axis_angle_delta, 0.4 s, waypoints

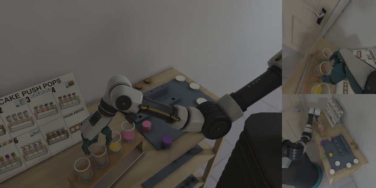R 632 -54 196, -1 -1 -100, 82 57 -1, 36, tips 15 12 124, 15 82 125, 6 44 72, -10 39 62, -22 41 56. Base. Camera 484 382 803, 1 -76 -65, -100 -2 1

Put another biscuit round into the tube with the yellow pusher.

position: 0.0 0.0 0.4; gripper: 3.7; thumb: 0.0 0.0 0.0; index: 0.0 0.0 0.0; middle: 0.0 0.0 0.1; ring: 0.0 0.1 0.4; little: 0.1 -0.1 0.3
base: 0.0 0.0 0.0
